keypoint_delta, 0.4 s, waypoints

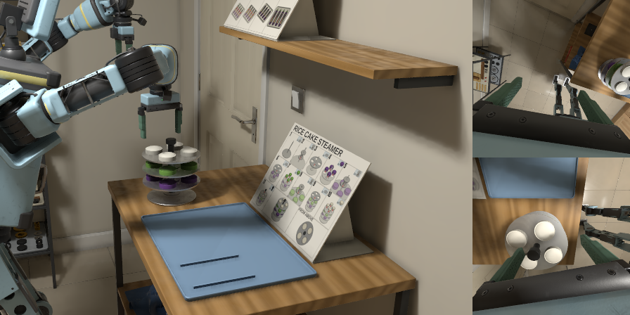R -223 481 1676, 0 100 0, -82 0 -57, 110. L -409 321 2088, 0 100 0, 48 0 -88, 110. Base. Camera 725, 1 32 95, 100 -2 0

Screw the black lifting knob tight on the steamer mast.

R470491432476501526524500473 L500500500500501500500501500 B500500500
